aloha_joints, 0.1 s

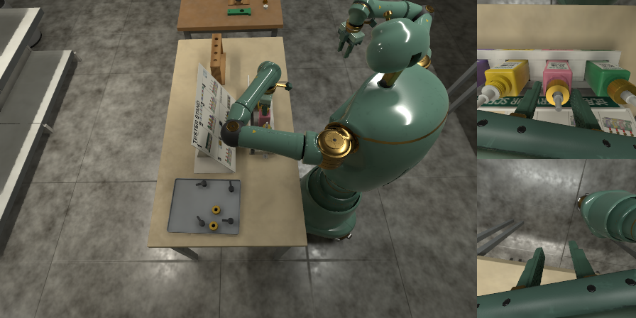R joints 93 74 -69 131 -127 129 -59, 361 -314 223, 0 0 -100, -94 35 0, 40. L joints 95 37 -86 114 125 -113 -33, 434 132 152, 0 0 -100, -55 84 0, 47. Torso joints 303. Base. Camera -18 704 1071, 34 -30 -89, -70 -71 -3
[1.659, 0.645, -1.502, 1.990, 2.190, -1.980, -0.571, 0.43, 1.624, 1.291, -1.200, 2.280, -2.219, 2.259, -1.024, 0.36, 0.303, 0.000, 0.000, 0.000]

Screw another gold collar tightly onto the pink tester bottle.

[1.730, 0.649, -1.588, 1.992, 2.179, -1.891, -0.153, 0.43, 1.624, 1.291, -1.200, 2.280, -2.219, 2.259, -1.024, 0.36, 0.303, 0.000, 0.000, 0.000]
